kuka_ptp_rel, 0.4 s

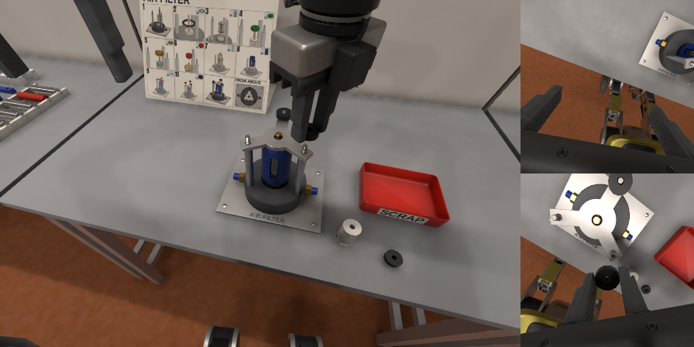R joints 105 23 -81 106 -73 100 -134, 365 -40 226, 1 0 -100, 63 -78 1, 29. L joints -15 134 43 113 -43 90 -134, 332 229 314, 0 0 -100, 0 -100 0, 110. Torso joints 398. Base. Head 5 50. Camera 117 7 417, 64 6 -77, 9 -100 0

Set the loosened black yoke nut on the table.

R: PTP_REL {A1 -0.16, A2 16.38, A3 0.12, A4 14.89, A5 2.01, A6 -0.44, A7 11.27}
R: GRIP(19.1)
L: PTP_REL {A1 -0.20, A2 -0.09, A3 -0.16, A4 0.35, A5 -0.25, A6 -0.42, A7 0.11}
SET_torso({t1 2.7})
